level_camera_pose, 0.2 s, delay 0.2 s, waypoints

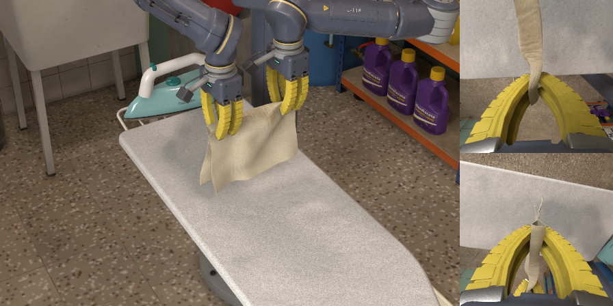R -36 944 1370, 0 100 0, -53 0 85, 5. L 108 943 1460, 0 100 0, -53 0 85, 2. Camera 2015, -1 59 81, 100 2 0
R491736592500600500447500585005 L527736615500600500447500585002

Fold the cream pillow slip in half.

R491736592500600500447500585007 L527736615500600500446500584005
